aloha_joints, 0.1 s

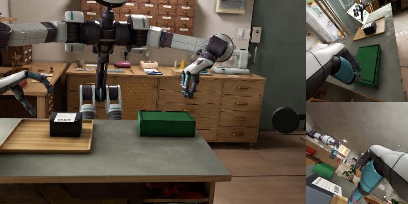R joints 117 50 -117 53 24 81 68, 845 -349 1038, 16 81 -56, 12 55 83, 85, tips 15 -14 151, 30 91 155, 6 92 155. L joints 104 60 -71 94 108 -62 -36, 763 275 1024, 3 -8 -100, -43 90 -9, 5, tips 21 -45 154, 30 -70 155, 6 -70 154. Torso joints 435. Base. Camera 2190 -319 1361, -93 28 -24, 27 96 6
[1.812, 1.050, -1.247, 1.639, 1.878, -1.083, -0.637, 0.04, 0.021, -0.045, 0.154, 0.030, -0.070, 0.155, 0.006, -0.070, 0.154, 2.051, 0.877, -2.048, 0.927, 0.416, 1.412, 1.189, 0.72, 0.015, -0.014, 0.151, 0.030, 0.091, 0.155, 0.006, 0.092, 0.155, 0.435, 0.000, 0.000, 0.000]

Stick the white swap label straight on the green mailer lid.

[1.813, 1.051, -1.247, 1.640, 1.878, -1.083, -0.636, 0.04, 0.021, -0.045, 0.154, 0.030, -0.070, 0.154, 0.006, -0.071, 0.154, 2.048, 0.871, -2.052, 0.901, 0.395, 1.464, 1.195, 0.71, 0.015, -0.015, 0.151, 0.030, 0.091, 0.155, 0.006, 0.092, 0.155, 0.435, 0.000, 0.000, 0.000]
